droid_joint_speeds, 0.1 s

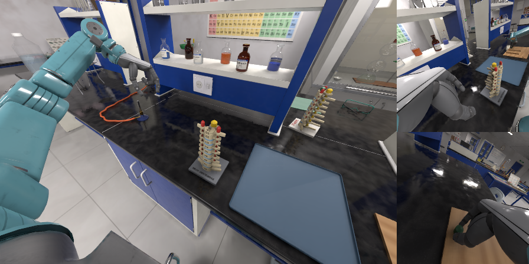R joints 88 56 -120 41 72 -65 126, 468 -714 24, 22 -14 -97, -51 -86 0, 8, tips 15 30 124, 16 63 126, 6 43 74. L joints 96 59 -59 57 115 -98 -19, 501 398 327, -27 -38 -88, -82 57 0, 29, tips 15 -16 125, 15 -77 126, 7 -43 74. Torso joints 361. Base. Head 23 40. Camera 129 34 527, 71 30 -64, 40 -92 0

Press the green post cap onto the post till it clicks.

[0.33, 0.23, -0.01, 0.42, -0.20, -0.22, 0.03, 1.00, 0.001, 0.026, -0.013, 0.004, -0.032, -0.012, 0.000, 0.000, 0.000, 0.00, 0.01, 0.00, 0.01, 0.00, 0.00, 0.00, 0.70, 0.000, 0.000, 0.000, 0.000, 0.000, 0.000, 0.000, 0.000, 0.000, 0.000, 0.000, 0.000, 0.00, 0.00, 0.00]
